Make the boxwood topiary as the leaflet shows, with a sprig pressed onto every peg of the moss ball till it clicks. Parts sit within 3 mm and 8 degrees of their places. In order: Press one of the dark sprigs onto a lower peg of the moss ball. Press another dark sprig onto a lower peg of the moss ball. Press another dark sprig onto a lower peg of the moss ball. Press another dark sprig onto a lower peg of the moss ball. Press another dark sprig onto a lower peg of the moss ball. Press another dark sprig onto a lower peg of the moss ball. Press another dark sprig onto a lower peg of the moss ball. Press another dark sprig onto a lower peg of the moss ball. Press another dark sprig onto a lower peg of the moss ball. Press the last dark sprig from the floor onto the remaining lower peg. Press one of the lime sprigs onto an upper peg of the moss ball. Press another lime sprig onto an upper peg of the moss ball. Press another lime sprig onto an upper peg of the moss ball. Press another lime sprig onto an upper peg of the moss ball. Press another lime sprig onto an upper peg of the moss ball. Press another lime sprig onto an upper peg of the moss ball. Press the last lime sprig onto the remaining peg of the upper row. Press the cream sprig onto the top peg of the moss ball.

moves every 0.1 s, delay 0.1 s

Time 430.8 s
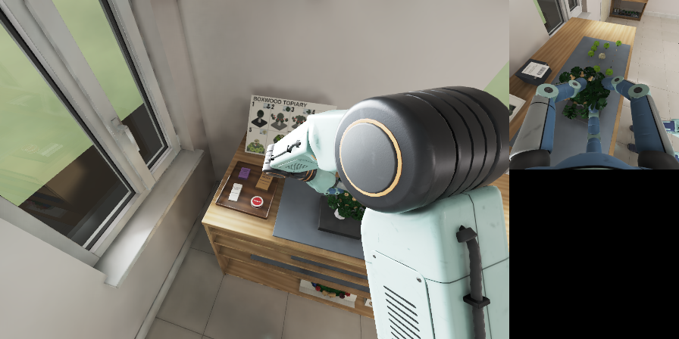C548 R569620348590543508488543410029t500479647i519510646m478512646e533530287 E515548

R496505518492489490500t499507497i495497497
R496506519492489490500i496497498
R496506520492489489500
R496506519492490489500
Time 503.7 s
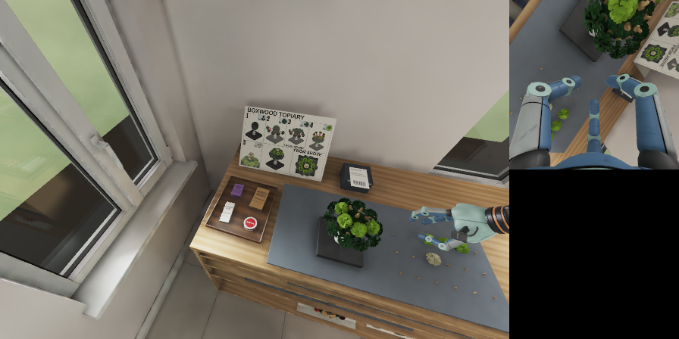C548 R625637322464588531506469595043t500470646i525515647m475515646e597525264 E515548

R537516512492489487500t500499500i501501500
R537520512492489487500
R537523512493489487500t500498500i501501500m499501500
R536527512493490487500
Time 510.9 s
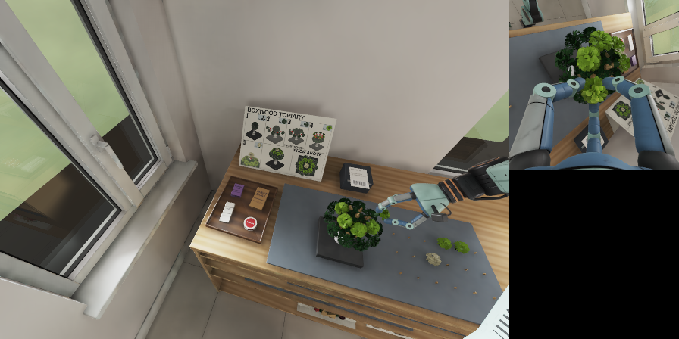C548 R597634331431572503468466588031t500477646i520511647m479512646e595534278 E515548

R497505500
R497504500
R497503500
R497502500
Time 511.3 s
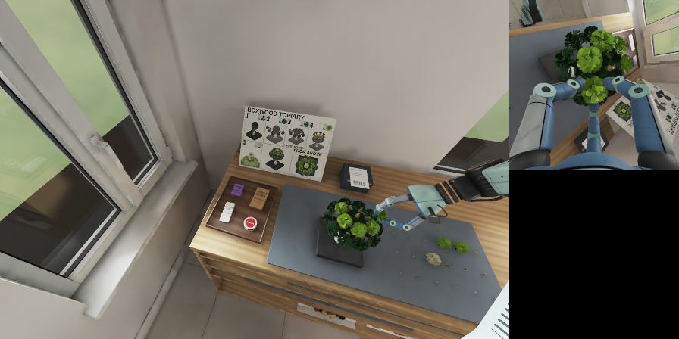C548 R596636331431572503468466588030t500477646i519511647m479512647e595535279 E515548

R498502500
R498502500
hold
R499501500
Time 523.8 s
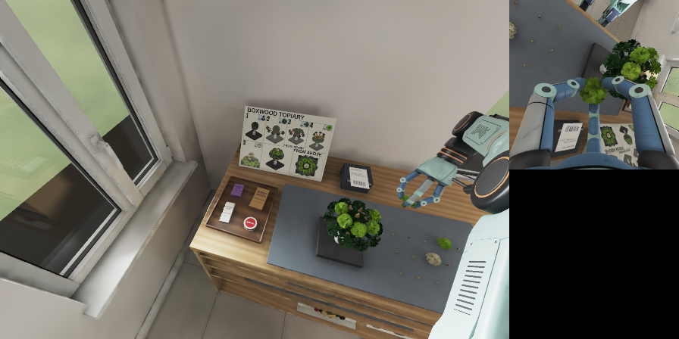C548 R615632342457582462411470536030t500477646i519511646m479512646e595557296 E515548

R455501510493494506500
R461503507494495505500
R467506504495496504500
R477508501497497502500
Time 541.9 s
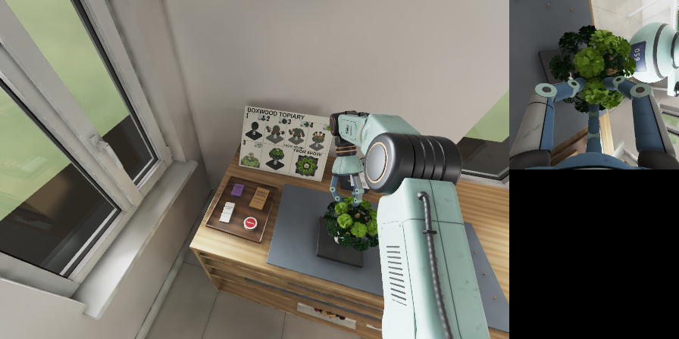C548 R577639345513572432421466449030t500478646i520512646m479511646e561558309 E515548

hold
R501502498
hold
R500500500
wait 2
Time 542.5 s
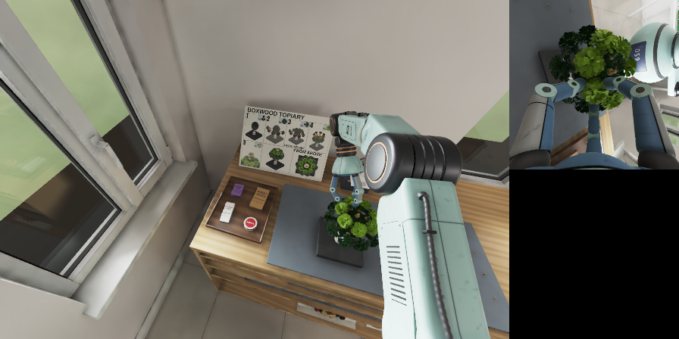C548 R577639345513572432421466449030t500478646i520512646m480511646e561558309 E515548

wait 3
Rt500507497i492494496m511495496
Rt500503499i496497499m505498499
Rt500499500i501500500m499500500
Rt500498500i502501500m498501500
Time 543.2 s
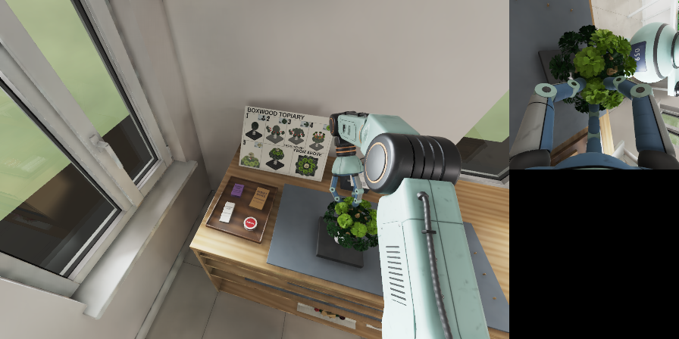C548 R577639345513572432421466449032t500477646i521512646m479512647e561558309 E515548

hold
Rt500499500
Rt500498500i502501500m499501500
Rt500497500m497502499
R500499500i502501500m498501499
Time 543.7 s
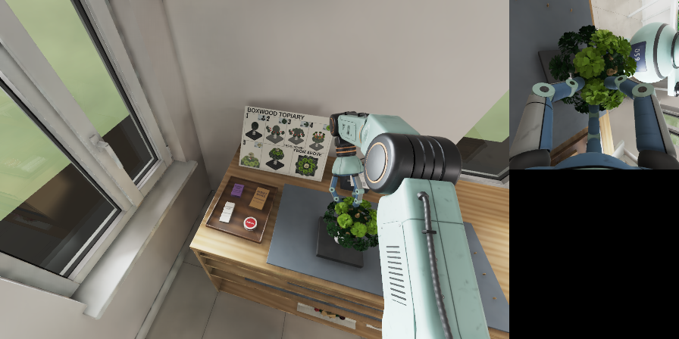C548 R577639345513572432421466449037t500474646i523514646m476513647e561558309 E515548

R500497502t500498500m498501500
R499494505t500498500i502501500
R498491509
R498488512
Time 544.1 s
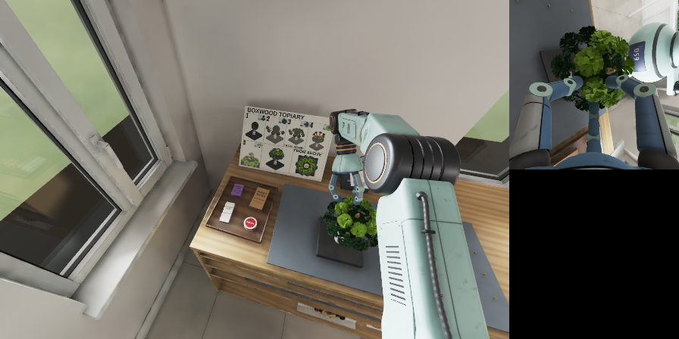C548 R577637347513572432421466449042t500472646i525515646m474514647e561560309 E515548

R500485510500501500500t500499501
R502483505501502500500
R503488502
R502494500
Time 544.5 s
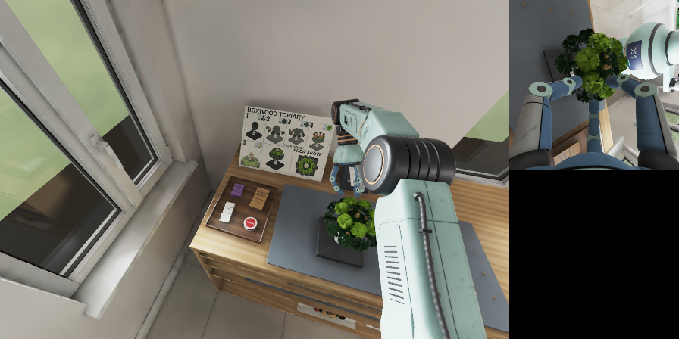C548 R577631350512573433421466450043t500471647i525515646m474514647e561560310 E515548

R500499500500500499500
hold
R500500500
R507493498503503500500
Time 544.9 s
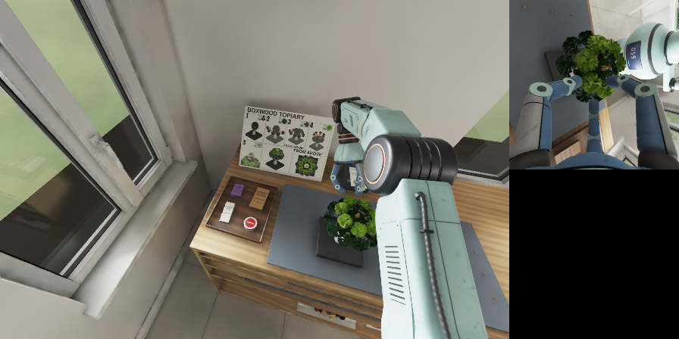C548 R578630350512573433420467450043t500471647i525515646m474514647e561560309 E515548

R517482496506507499500
R526476492508511497500
R531478489509513496500
R533482488510514497500
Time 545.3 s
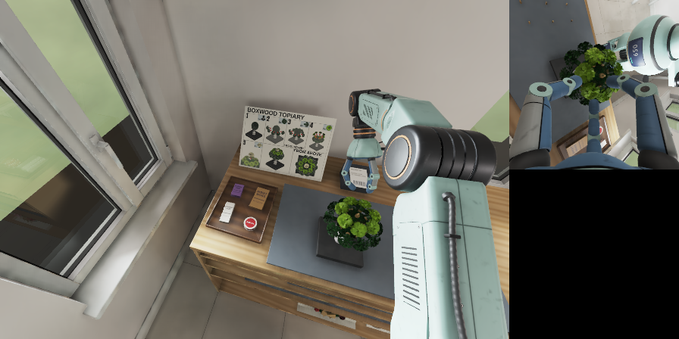C548 R587622347506580440412475459043t500471647i525515646m474514647e567549303 E515548

R532487487510514497500
R531492487510514496500
R531494487510515496500
R531497486509515496500
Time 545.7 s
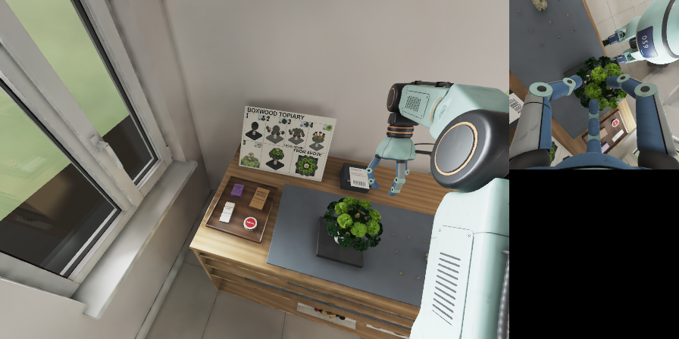C548 R601618342498588452404485476043t500471647i525515646m474514647e575538293 E515548

R530500485508515496500
R530503485508515496500
R530504485508515496500t500499500
R530507485508516496500
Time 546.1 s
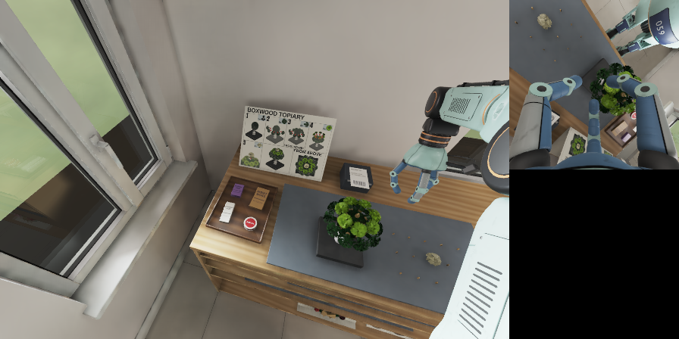C548 R614619336493593464400492497043t500470647i525515646m474514647e581532285 E515548

R530509486508516495500i501500501m499501500
R530512485507515495500
R529514485507515496500
R528517484507516496500
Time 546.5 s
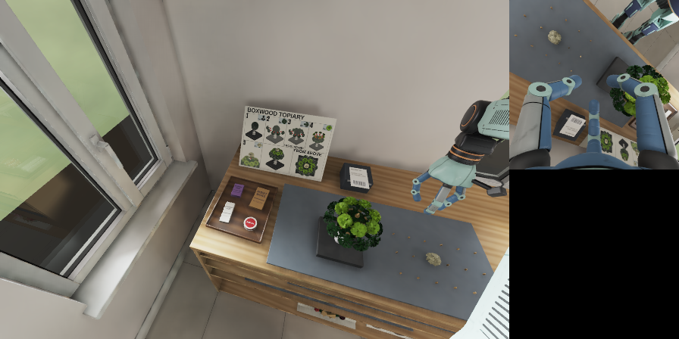C548 R627625330492597477402497521045t500470647i527515647m474515647e587529279 E515548

R529519484506516496500t500499500i501501500
R530523484506516496500
R529526484506516496500t500499500m499501500
R529531483506516496500
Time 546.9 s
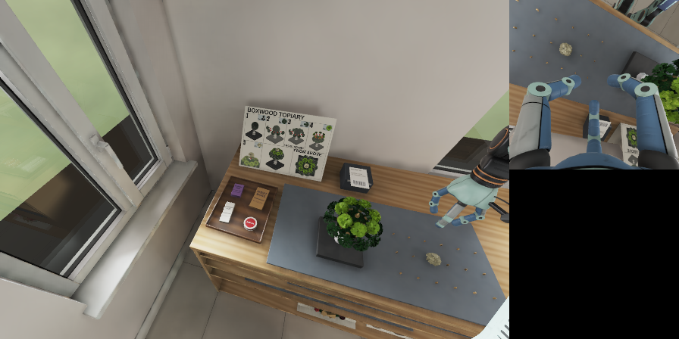C548 R640635323493599488410499544046t500469647i527516647m473516647e593530275 E515548

R528533484505515496500t500499500m499501500
R526535486505514496500
R524538487504512496500t500499500i501501500m499500500
R521539489503510497500
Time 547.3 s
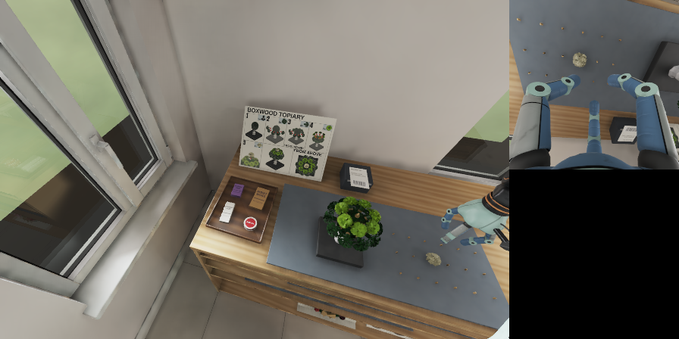C548 R651650317496600496421500562048t500468647i528516647m472516647e602535274 E515548

R517542490503509497500
R512542493503507497500
R508539496502505498500
R505531498501503498500
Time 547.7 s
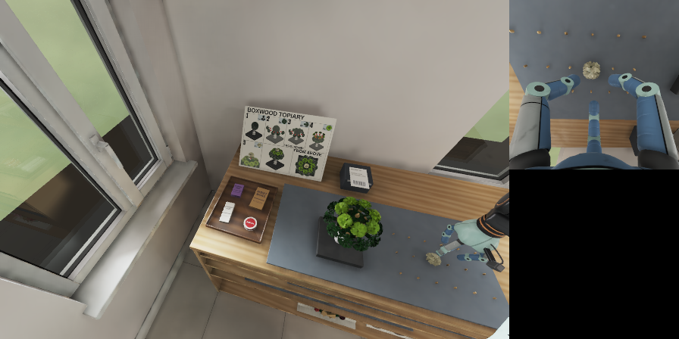C548 R657668314499600499428500570049t500468647i528517647m472516647e609544276 E515548

R503523499
R501514500
R500505500
hold
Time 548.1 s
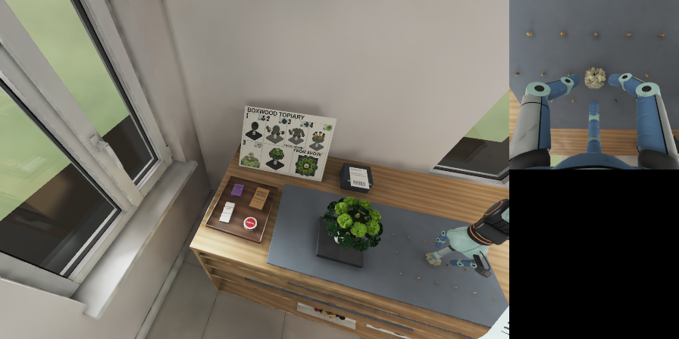C548 R658675313500600500429500571049t500468647i528517647m472516647e611548277 E515548

hold
hold
R500506500
R499512500
R499516500
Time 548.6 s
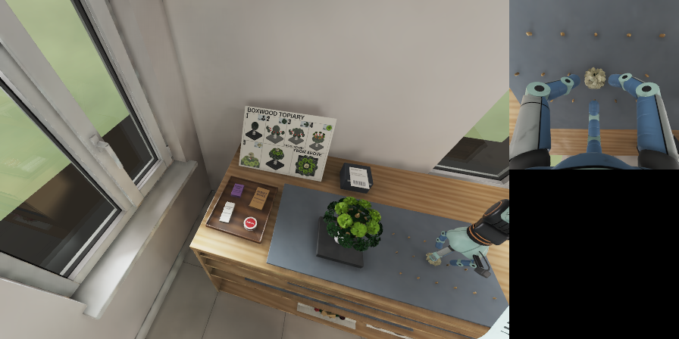C548 R658676313500600500429500571049t500468647i528517647m472516647e612550278 E515548

R500515500
R500514499
R500512500
R500509500
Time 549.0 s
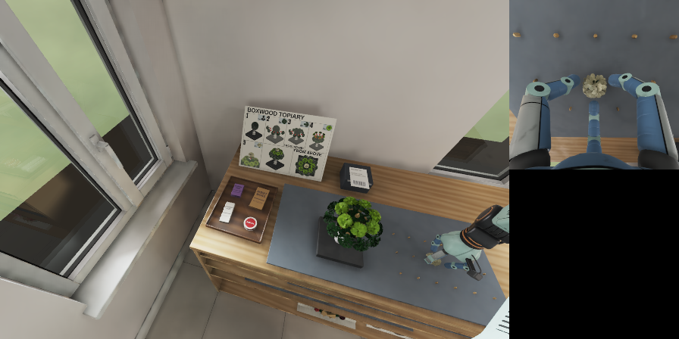C548 R658682313500600500429500571049t500468647i528517647m472516647e614554279 E515548

R500505500
R500502500
hold
Rt500506500i495497500m505497500
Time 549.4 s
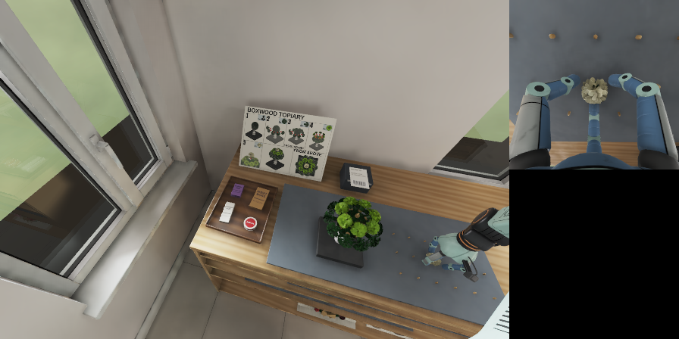C548 R658684313500600500429500571049t500468647i528517647m472516647e614555280 E515548

hold
Rt500506500i495497500m505497500
Rt500506500i494496500m505497500
Rt500506500i495497500m505497500
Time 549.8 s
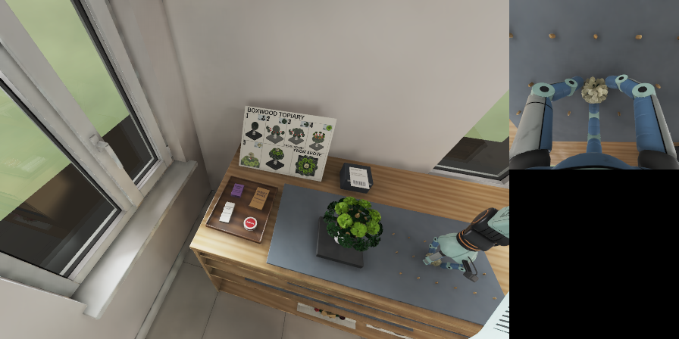C548 R658684313500600500429500571036t500475647i523513647m477513647e614555279 E515548

Rt500506500i494497500m501500500
Rt500502499i496498498m504498498
Rt500505497i492495496m508495496
Ri493495496
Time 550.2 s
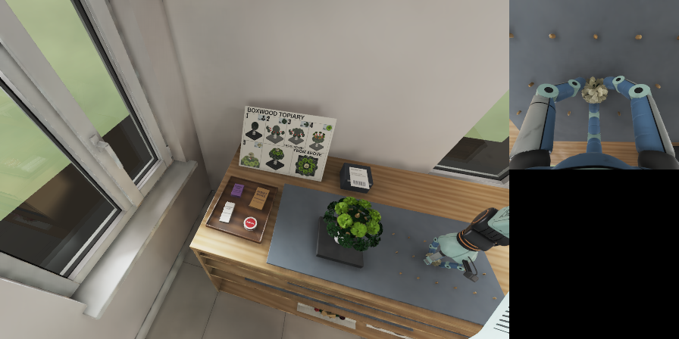C548 R658684313500600500429500571032t500477647i520512647m478513647e614555279 E515548

Rm508496497
Ri494497497
hold
R500498500
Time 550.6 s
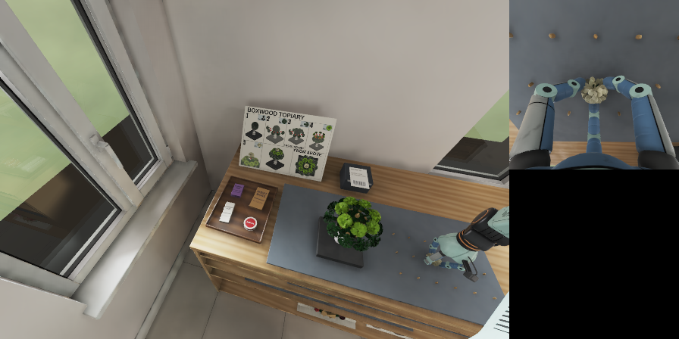C548 R658684313500600500429500571032t500478646i521512647m478513647e614555279 E515548

R500496500
R500492500
R500488500
R500486500500500501500
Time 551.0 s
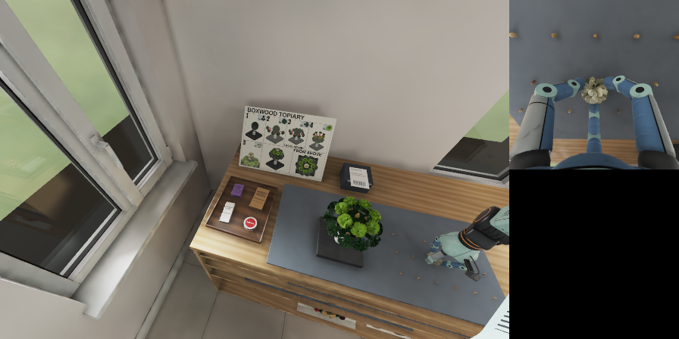C548 R658681313501600500429500571032t500478646i521512647m478513647e613552279 E515548

R500485500
R499478501
R497472501
R494464501499500501500
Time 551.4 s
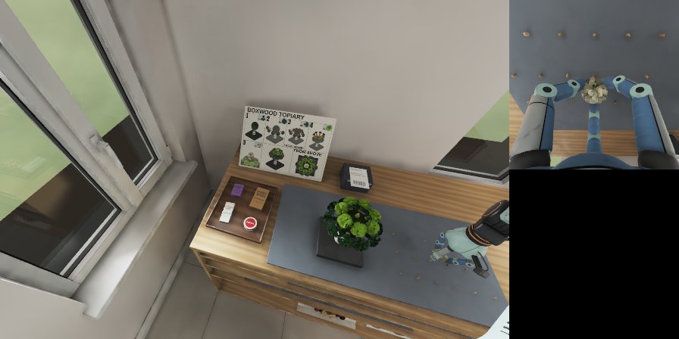C548 R657672314500600500429500571032t500478646i521512647m478513647e610546277 E515548

R491459502499501502500
R487457503499501502500i492497497
R484459504498501501500t500506498m509495497
R479460505498501501500i491496497
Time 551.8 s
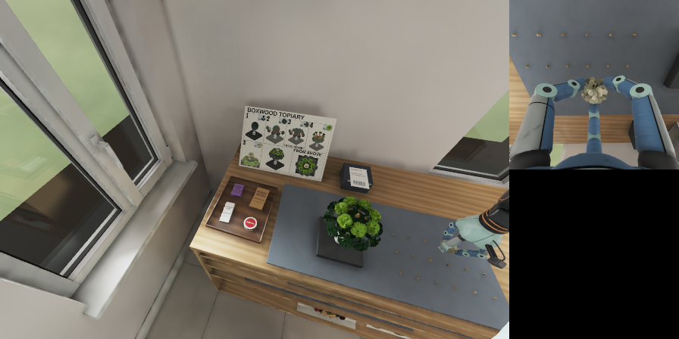C548 R652654315498600498430500572031t500478646i520512646m478513647e602535273 E515548

R476463506i490496497m510494496
R473465507499501501500t500506498
R471468507499501501500
R468469507499501501500m510495496
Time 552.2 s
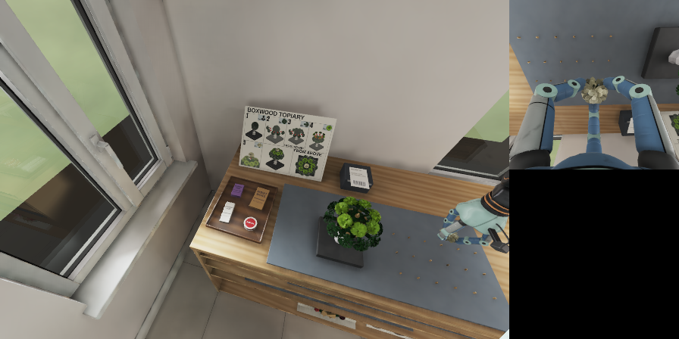C548 R640638318498600497431500573031t500478646i520512647m478512647e592525269 E515548

R467472508499501501500
R464474509
R462477509
R461479509499500500500
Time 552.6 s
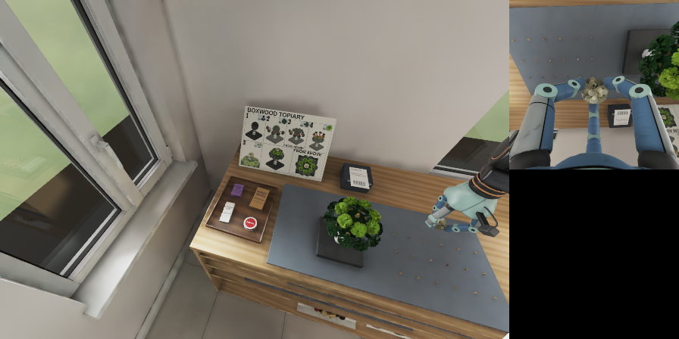C548 R625627321497600496432501573031t500478646i520512647m478512647e581518266 E515548

R460481509
R459485509500500500500
R458488509501499500500
R457490510t500505498i492496497m509496497
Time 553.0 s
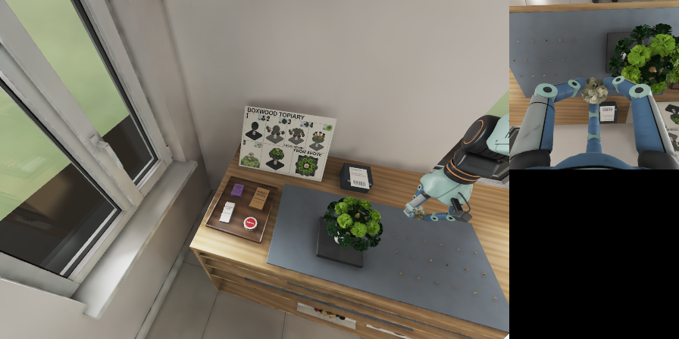C548 R607620325499600496432502573031t500478646i520512647m478512647e571513262 E515548

R456494510501499500500t500506498i491496496m510496496
R456499511502499500500t500505498i492496497m509496497
R457503510502499500500i493497497m508496497
R463509508501498500500i492497497m509496497
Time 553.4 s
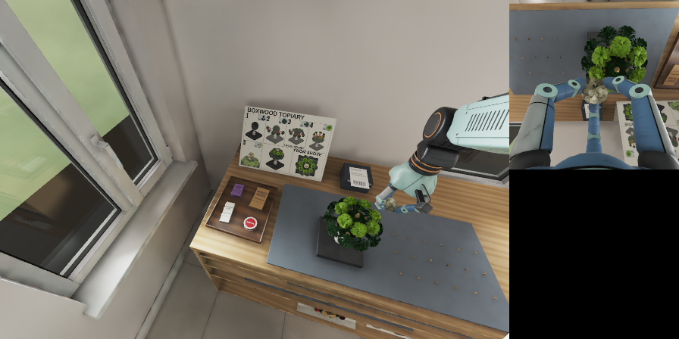C548 R588619330500600498430501572031t500478646i520512647m478512647e563511260 E515548

R473513506t500506498i491496496m510495496
R484515504501499501500t500505498
R493513502t500504498i493497497m508496497
R497508500t500504499
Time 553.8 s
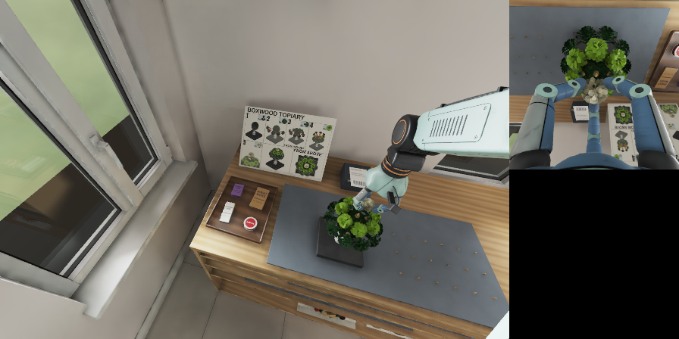C548 R580625331500600499429500571031t500478646i520512647m478512647e562512263 E515548

hold
Rm509496497
hold
hold
R500501500t500505498i492497497m510495496
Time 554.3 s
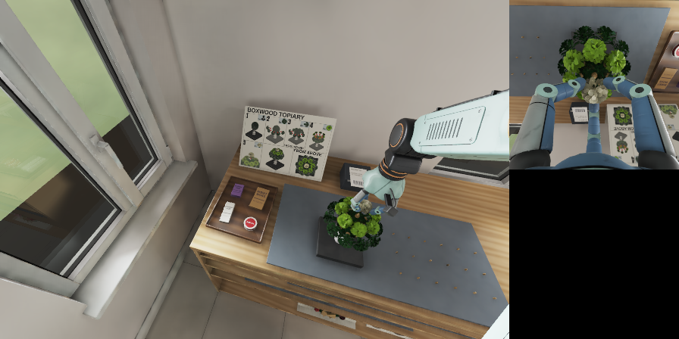C548 R579625331499600500429500571031t500478647i520512647m478512647e562512263 E515548

R500504500501500499500t500506498i491497497
R500505500
R500505500
R500505500m511495496
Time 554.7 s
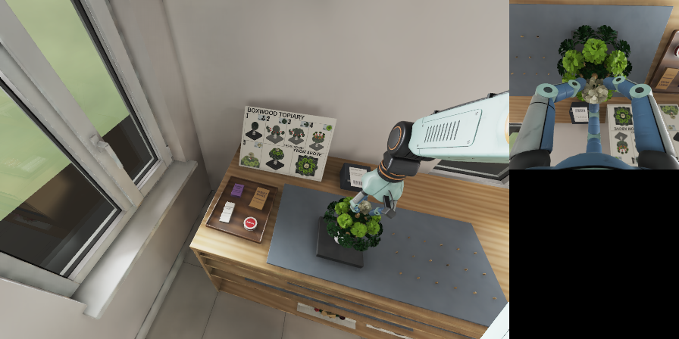C548 R579627331500600500429500571031t500478647i520512647m478512647e562512264 E515548

R500506500
R500506500
R500505500
R500505500
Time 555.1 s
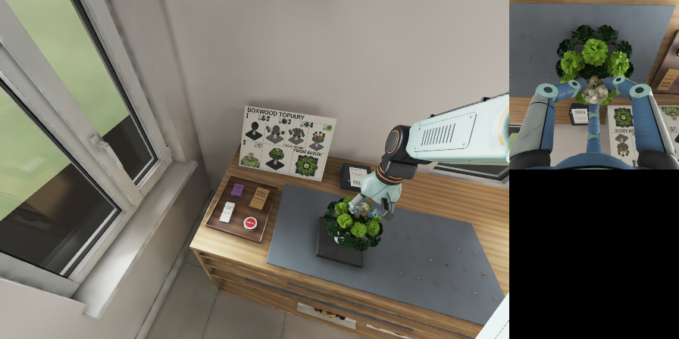C548 R579630331500600500429500571031t500478647i520512647m478513647e562513265 E515548

R500504500
R500503500
hold
R500501499
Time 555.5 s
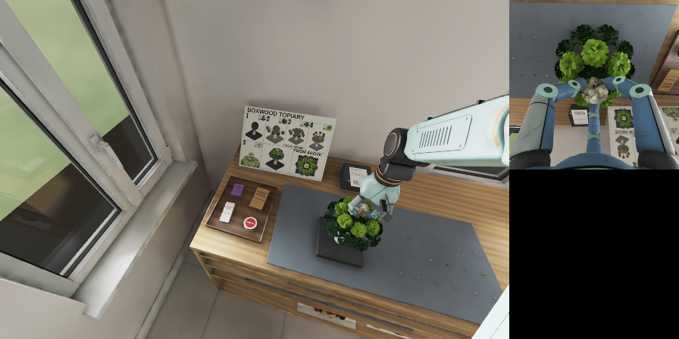C548 R579631331500600500429500571031t500478647i520512647m478513647e562513266 E515548

R500502500
R500502500
R500502500
R500502500
